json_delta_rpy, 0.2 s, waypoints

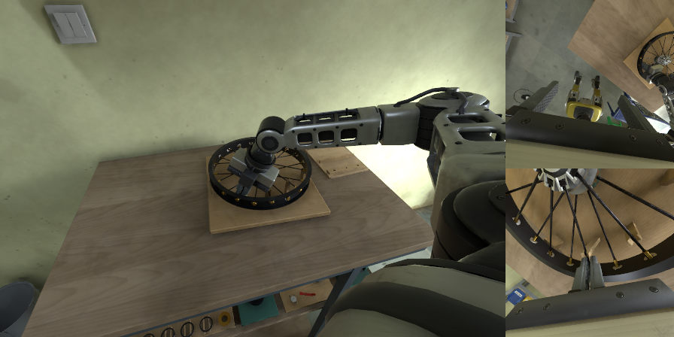R 453 -297 77, 30 20 -93, -81 -45 -36, 4. L 399 48 510, 0 0 -100, 0 -100 0, 110. Base. Head -39 39. Camera 105 -54 506, 60 -49 -63, -63 -77 0

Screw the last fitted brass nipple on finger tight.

{"right": {"position": {"x": -0.4, "y": -0.1, "z": -1.0}, "rotation": {"roll": 4.9, "pitch": -10.5, "yaw": 1.5}, "grip": 0.17}, "left": {"position": {"x": 1.0, "y": 0.1, "z": -0.3}}, "base": {"forward": 0.0, "left": 0.1, "turn_left": 0.0}, "head": {"pan": 0.1, "tilt": 0.0}}
